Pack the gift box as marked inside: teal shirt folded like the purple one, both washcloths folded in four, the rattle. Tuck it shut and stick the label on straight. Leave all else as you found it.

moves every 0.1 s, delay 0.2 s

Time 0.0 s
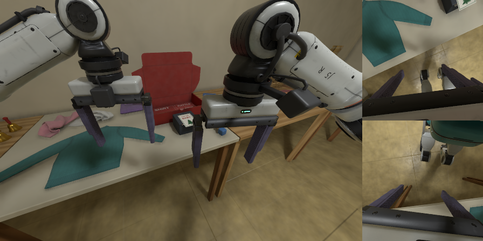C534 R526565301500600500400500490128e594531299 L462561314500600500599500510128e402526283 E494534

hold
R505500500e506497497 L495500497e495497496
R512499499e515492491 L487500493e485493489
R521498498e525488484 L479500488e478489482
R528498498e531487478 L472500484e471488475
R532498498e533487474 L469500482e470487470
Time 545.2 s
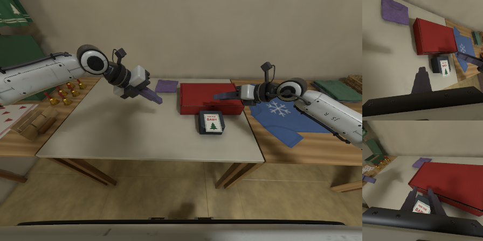C550 R543593366442558558582542539037e623562265 L478588353551580532585447497000e386539283 E500550

hold
hold
hold
hold
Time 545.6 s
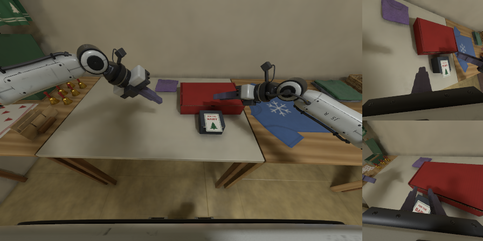C550 R543593366442558558582542539037e623562264 L478588353551580531585447497000e386539282 E500550

hold
R497499499500500501500
R491498498501499503500
R484497496502498505500
R477495494503497508500e499503500
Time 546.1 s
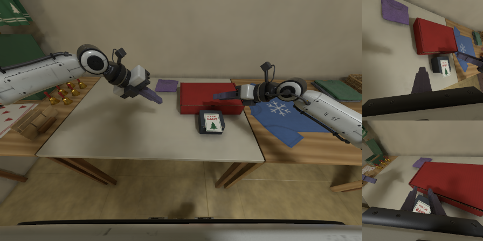C550 R542593365441557557581544540037e623562264 L478588353551580531585447497000e386539282 E500550

R470492492504496511500e499503500
R465489489504496513500e498506499
R462486486504496516500e497508498
R462483485505497518500e497508498
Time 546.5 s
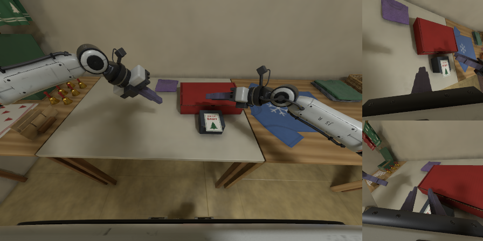C550 R529589362430544557571553546037e622564264 L478588353551580531585447497000e386538282 E500550

R463480483504499520500e496511497
R466477482503500522500e496512497
R471475483502502524500e495512497
R478476484501505525500e495513495
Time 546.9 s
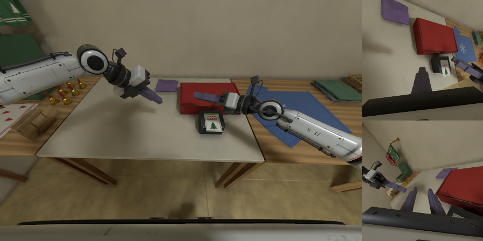C550 R513581354420518557551569551037e621568263 L478588353551580531585447497000e386539282 E500550

R485477486499508525500e494515495
R493480488497510524500e494515494
R503487492495513523500e494514494
R510495493493515522500e494515493
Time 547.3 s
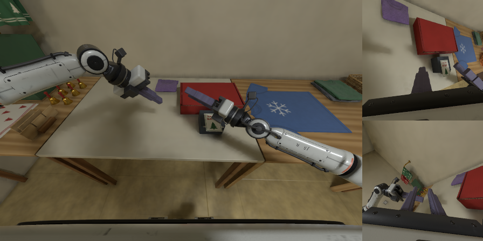C550 R507571348425490566528584545037e618574261 L478588353551580531585447497000e386539282 E500550

R517504494490517520500e494514493
R522512495488518517500e494513493
R525521494486519514500e493513492
R527529491485519511500e493513492
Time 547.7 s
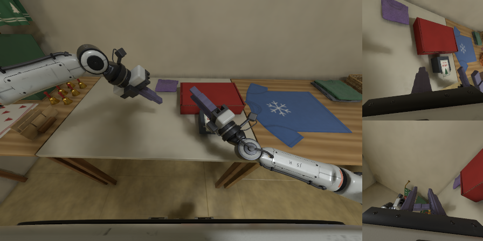C550 R513573345449482584510596527037e616579258 L478588353551580531585447497000e386539282 E500550

R527534487484519508500e494512493
R527537484483518505500e494511493
R525538481483516503500e494510493
R523537478483515502500e495510493
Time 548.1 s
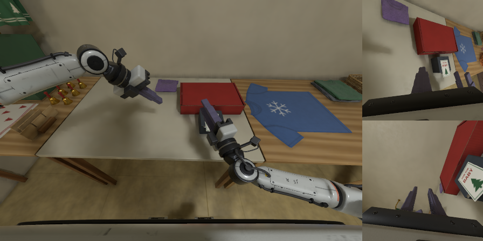C550 R525587340476499597502600501037e614584254 L478588353551580531585447497000e386539282 E500550

R521534477484513500500e495508494
R518530477486511499500e496507495
R515526478488509498500e496506496
R512521481490507498500e497505497
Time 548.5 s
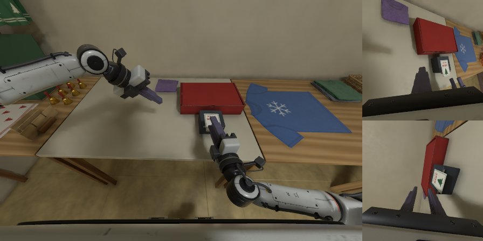C550 R534602330495522597499597477037e612588251 L478588353551580531585447497000e386539282 E500550

R509515486493505499500e497504497
R506509491495503499500e498503498
R503504495e498501500
R501501499499501500500e499501500
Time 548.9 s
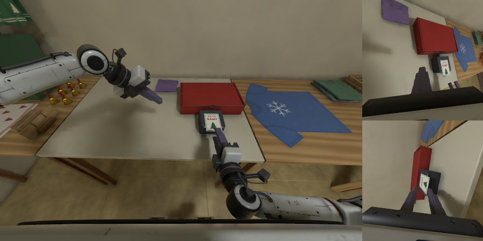C550 R538609323503534594499594466037e611589250 L478588353551580531585447497000e386539282 E500550

Re499500500
hold
hold
hold
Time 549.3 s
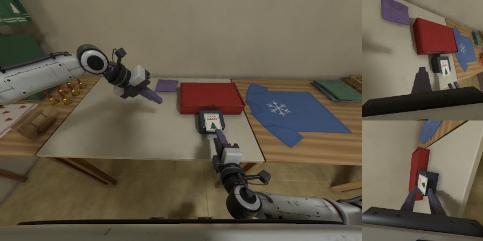C550 R539610323504535594498594465037e611589250 L478588353551580531585447497000e386539282 E500550

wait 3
R500501501501500500503
R500503502
R500505502502500500500
R500505502502500500496
R500505502502500499495
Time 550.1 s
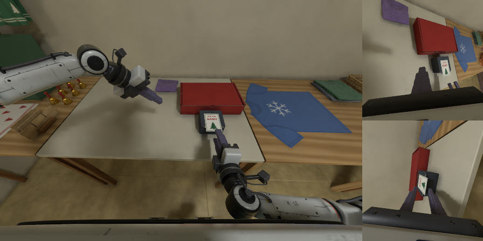C550 R539610323504533594498594467040e611590250 L478588353551580531585447497000e386539282 E500550

R500505503502500499500
R500505503502499500500
R500504503502499500500
R501504503502500500500
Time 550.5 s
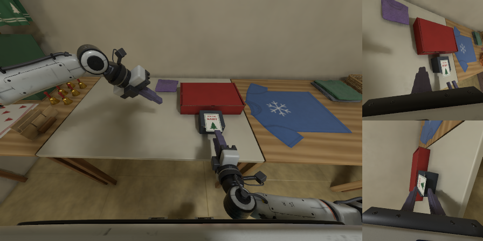C550 R538613324504530595499595470035e611590249 L478588353551580531585447497000e386539282 E500550

R500504503502500500500
R500504504502500500503
R500503504502500500500
R500502505502500500500
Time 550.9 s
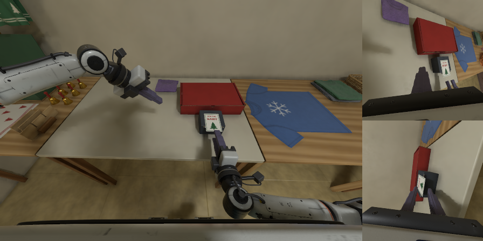C550 R539614326503527596500596473035e610590249 L478588353551580531585447497000e386539282 E500550

R500502505502500500496
R500502505502500500500
R501502505502500500492
R501502505502500500500
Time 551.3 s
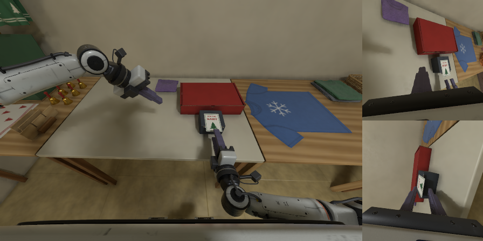C550 R539616328503524597499597476038e610591249 L478588353551580531585447497000e386539282 E500550

R501502505
R500501506
R500501506
R500501505
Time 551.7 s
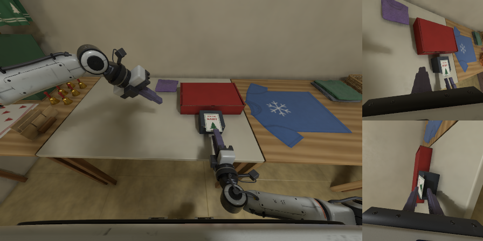C550 R539616330503522597500598478030e610591250 L478588353551580531585447497000e386539282 E500550

R501501505501500500503
R501501506
R500501506
R500501506500500500494
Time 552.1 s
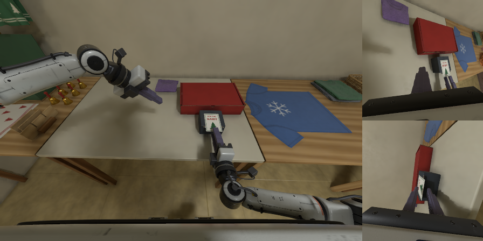C550 R539617333503521598500598479030e609591250 L478588353551580531585447497000e386539282 E500550

R500501506
R501500506500500500493
R501500506
R500500505
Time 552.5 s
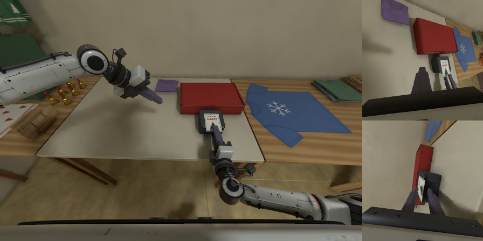C550 R539617335503521598499598479033e609591251 L478588353551580531585447497000e386539282 E500550

R500500505
R500500504
hold
hold
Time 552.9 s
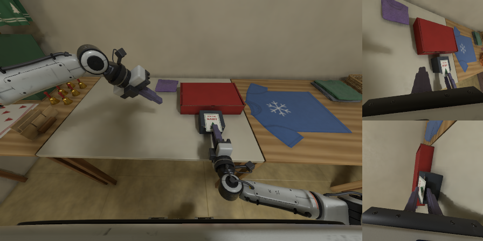C550 R540617338504521598499598479026e609590252 L478588353551580531585447497000e386539282 E500550

R500500499501500500493
R500500498501500500485
R500500497
hold
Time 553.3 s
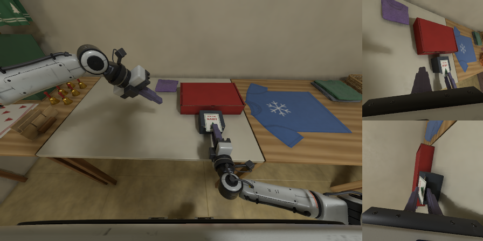C550 R539617338503520598499598480026e608591252 L478588353551580531585447497000e386539282 E500550

R500500499
R500500499500500500497
hold
hold
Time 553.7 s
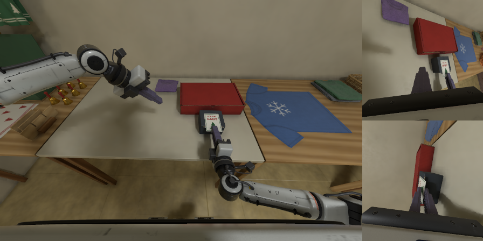C550 R539617337503520598499598480005e609591252 L478588353551580531585447497000e386539282 E500550

R500500500500500500495
hold
hold
hold
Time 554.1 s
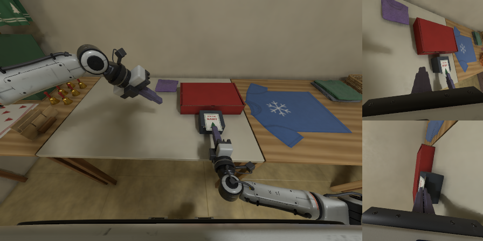C550 R539616337504519598499598481000e609591252 L478588353551580531585447497000e386539283 E500550

hold
hold
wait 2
R500503500498500500500
R500501500497499500500
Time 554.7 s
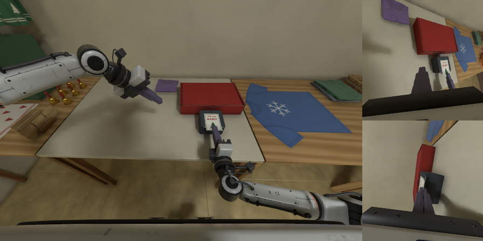C550 R539616337504519598499598481000e609591252 L478588353551580531585447497000e386539283 E500550

R500500500496499500500e502495506
R499498501495500500500
R499496501496500500500
R500495501497499500500
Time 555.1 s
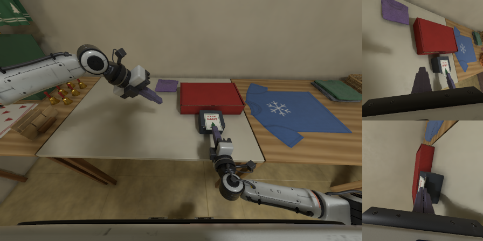C550 R539616337504524597499597476000e609589253 L478588353551580531585447497000e386539282 E500550

R500495501496499500500
R499494501496500500500
R499495501497500500500
R499496501497500500500
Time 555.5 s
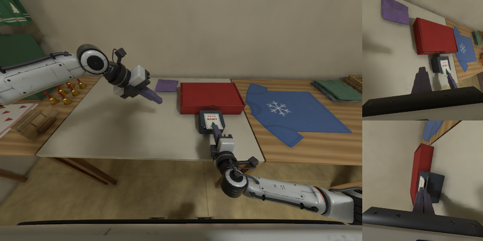C550 R539614337503530595499596470000e610588255 L478588353551580531585447497000e386539282 E500550

R499495502497499500500
R500495502497499500500
R500495502497500500500
R501496502497500500500
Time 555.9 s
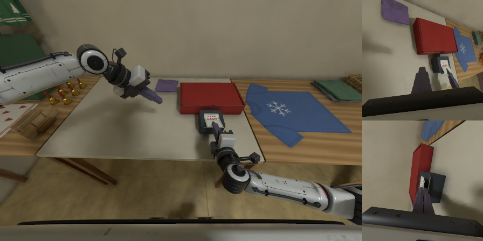C550 R539612338503534594499594466000e610587256 L478588353551580531585447497000e386539282 E500550

R500496502497500500500
R500496501497500500500
R500495501497500500500
R500495502497500500500
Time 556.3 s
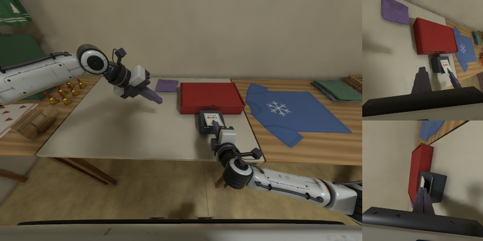C550 R539610339503538592499592462000e610586258 L478588353551580531585447497000e386539282 E500550

R499496503497500500500
R499496503497500500500
R500496502497500500500
R501496502497500501500
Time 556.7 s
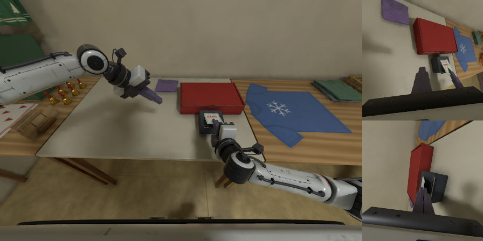C550 R539608340503543590500590457000e610585260 L478588353551580531585447497000e386539282 E500550

R501496502497500501500
R500496502497500500500
R499496503
R500497502498500500500
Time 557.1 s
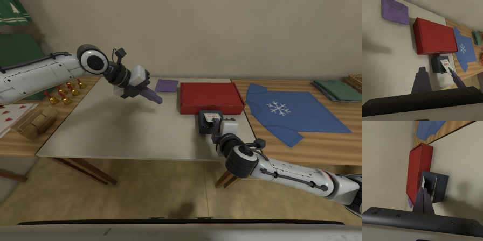C550 R539606340503547588499588453000e610583262 L478588353551580531585447497000e386539282 E500550

R501498501
hold
hold
hold
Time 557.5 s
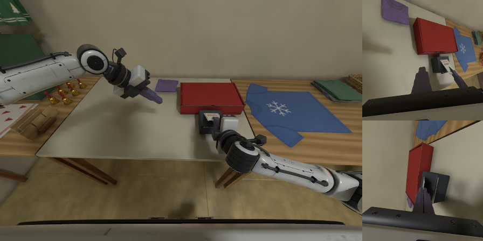C550 R539605341502548587499587452000e610583263 L478588353551580531585447497000e386539282 E500550

R500498501
R500496501
R500494501501500500500
R500494501
R500494502501500500500
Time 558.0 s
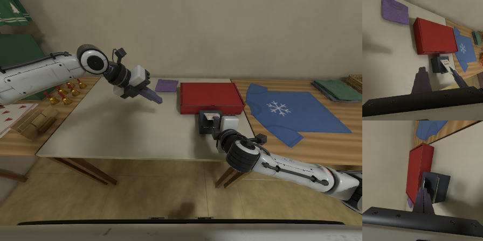C550 R539604341503548588499588452000e610582264 L478588353551580531585447497000e386539282 E500550

R500494502501500500500
R501494501501500500500
R501494501501500500500
R502494502501500500500
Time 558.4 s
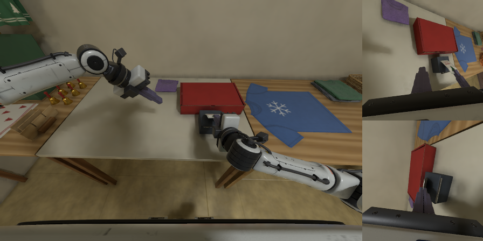C550 R539601342503547588499588453000e610582264 L478588353551580531585447497000e386539282 E500550

R502495503501500500500
R502495503501500500500
R502495503501500500500
R502496503501499500500
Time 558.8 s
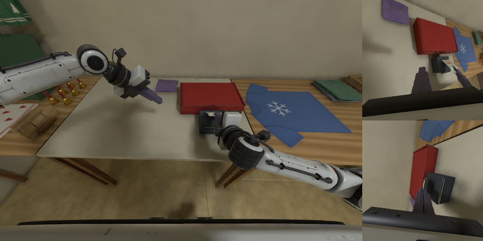C550 R540599343503546589499589454000e610581264 L478588353551580531585447497000e386539282 E500550

R503496503
R503496503501500500500
R503496503
R503497503
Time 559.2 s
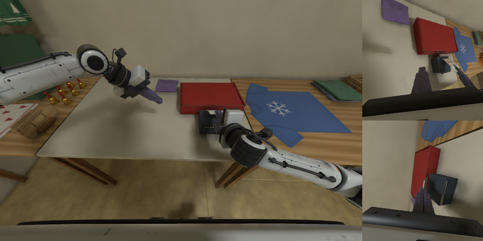C550 R541597344502544590499590456000e611580264 L478588353551580531585447497000e386539282 E500550

R503497503501499500500
R503498503
R503498503
R504497504
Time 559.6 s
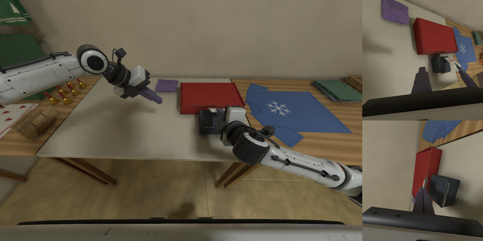C550 R543595346501543590500590457000e613578264 L478588353551580531585447497000e386539282 E500550

R504497504501500500500
R502498503
hold
hold
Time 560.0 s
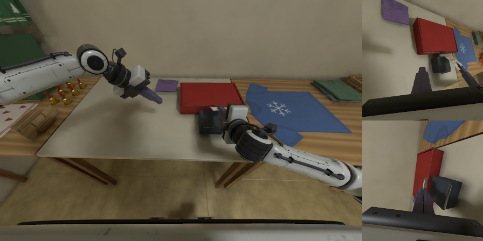C550 R544594347501543590500590457000e614577263 L478588353551580531585447497000e386539282 E500550

hold
B503500500
B513500500
B527500500
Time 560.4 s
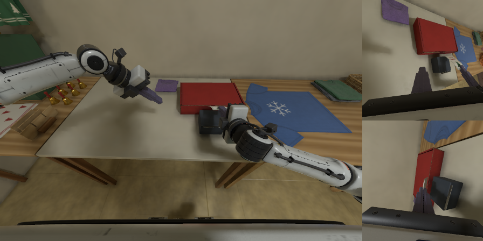C550 R544594347501542591500591458000e614578264 L478588353551580531585447497000e386539283 E500550

B540500500
B551500500
B557500500
B559500501
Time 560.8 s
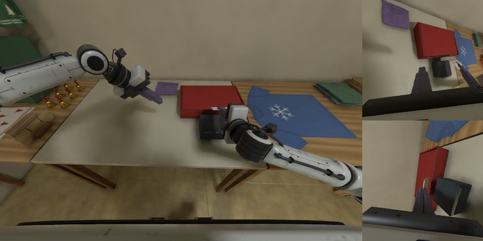C550 R544594347501542591500591458000e614578267 L478588353551580531585447497000e386539286 E500550

B556500501
B550500500
B540500500
B528500500
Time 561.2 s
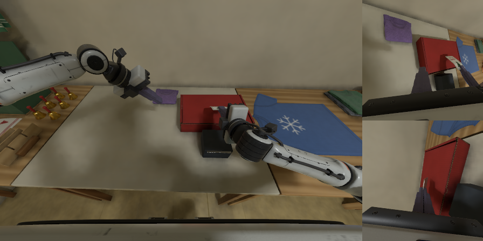C550 R544594347501543590500590457000e614577266 L478588353551580531585447498000e386538285 E500550

B513500500
hold
hold
hold
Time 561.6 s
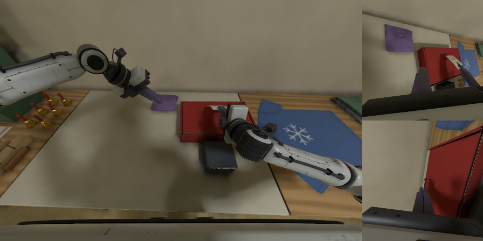C551 R544594347501543590500590457000e614577263 L478589353551580531585447498000e386538282 E500550

hold
hold
hold
R500500501e500495498 L507500502500501500500e505496505
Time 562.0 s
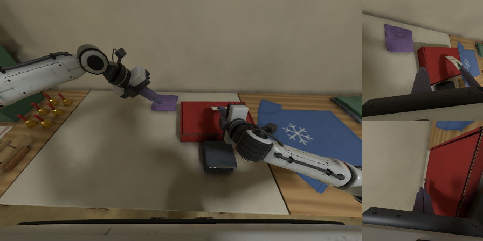C550 R544594347501542591500591458000e614578263 L478588353551580531585447497000e386539282 E500550

R500501502 L515500505501502501500
R501503502 L523501507501502502500
R501504503 L527502508501502502500
R501503504 L529501509502503501500
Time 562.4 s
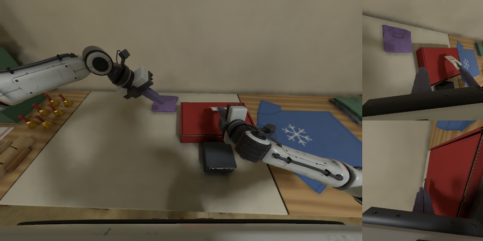C550 R544596348501542591500591458000e614578263 L482590354551580531585448495000e391539287 E500550

R500502503500499500500 L529501509502503502500
R500502502 L529502509502503502500
R501502503 L530503508502503502500
R500503504 L529504508502503501500e527498514
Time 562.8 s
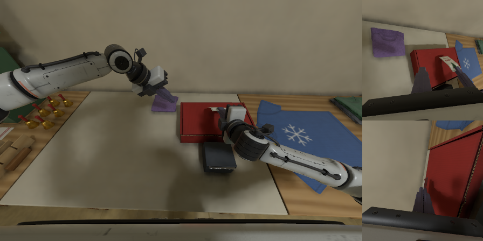C550 R544597349501542591500591458000e614578263 L495591358550581530586450491000e402539294 E500550

R500504504 L529504508502503501500
R501504503 L529504507502502501500
R500504502 L529506507501502501500
R500504502 L529507507501502501500
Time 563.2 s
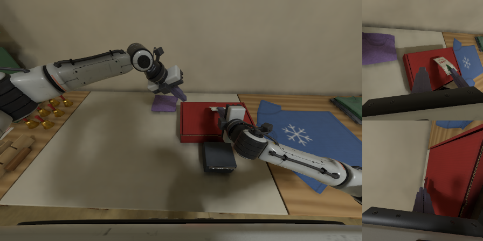C550 R544599351501542591500591458000e614578263 L508592362550582530587452485000e414539299 E500550

R500504503 L529508507501502501500
R501504503 L529509507502502501500
R501504502 L529510507502502501500
R501504502 L526510506e529500504
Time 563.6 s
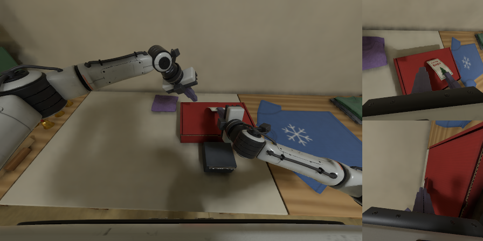C550 R545600352501542591500591458000e614578263 L521596365549582529587454482000e427541303 E500550

R501504502 L523509505501501501500e526500502
R500503502 L517507504
L512506503501501500500
L506503502
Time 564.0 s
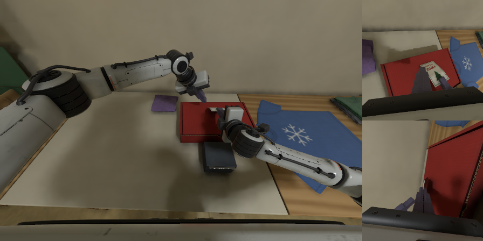C550 R545602353501542591500591458000e614579262 L532600367548583529587456479000e439542304 E500550

R500500500
hold
hold
hold
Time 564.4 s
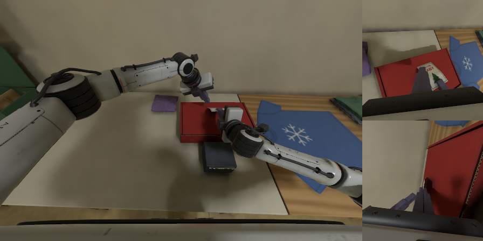C550 R545602353500542591500591458000e614579263 L534601368549582529587456478000e440543304 E500550

hold
hold
R500500499
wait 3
L502500501
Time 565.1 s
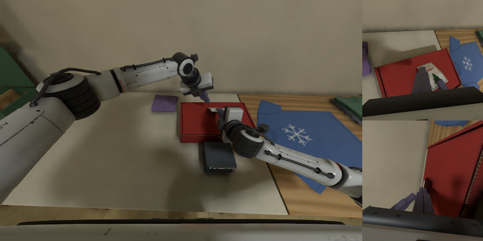C550 R545602353500542591500591458000e614579262 L534601368549582529587456478000e440543304 E500550

R500501500 L504501501
R500502499 L506502501
R500503499 L506502501
R500503499 L506502500
R500503498 L505502500
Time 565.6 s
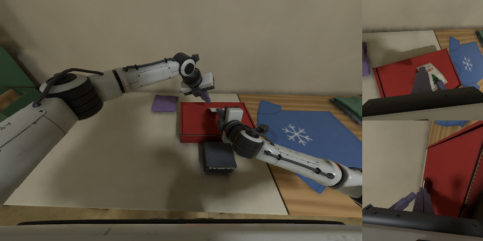C550 R545603353500543591500591457000e614579262 L536602368549582529587456478000e443543304 E500550

R500503498 L505502501
R500503498499500501500 L505502501
R500503498 L506502501
R499503498 L505502501
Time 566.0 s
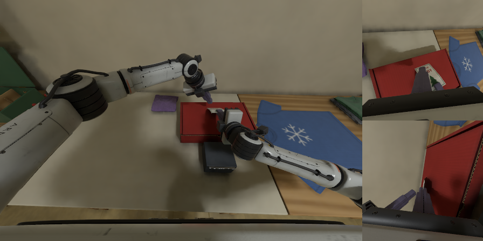C550 R545604352500543590500590457000e614579261 L538602368549582529587456478000e445544303 E500550

R499503498 L505502501
R500503497 L505502501
R500503497499500500500 L505502501
R500503498 L504503501
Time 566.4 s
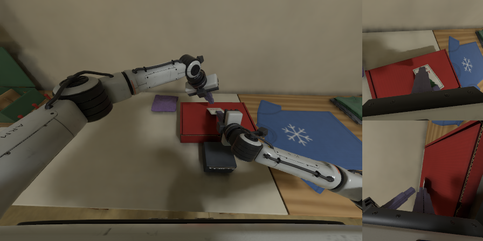C550 R545605351500543590499590457000e614580261 L541603369549582529587456478000e448544303 E500550

R500503498 L505503500
R500504498499500500500 L505503500
R500504498 L504503500
R500504499 L504503501
